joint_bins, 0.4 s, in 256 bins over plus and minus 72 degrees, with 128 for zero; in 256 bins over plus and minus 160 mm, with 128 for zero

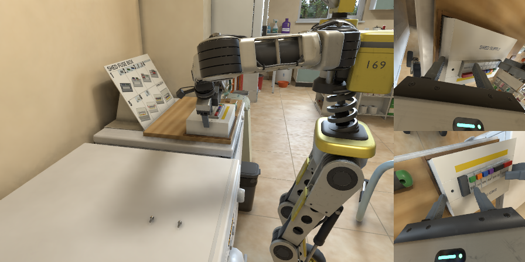R joints 73 43 -84 93 -79 67 -144, 455 -104 939, -8 48 -88, -13 87 48, 66. L joints 89 45 -106 109 -86 47 69, 425 78 938, 8 -47 -88, 14 -86 48, 66. Torso joints 458. Base. Camera 100 948 1277, 36 -85 -39, -92 -39 -1

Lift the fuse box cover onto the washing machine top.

129 128 128 128 128 129 128 149 129 128 128 128 128 129 128 149 128 128 128 128
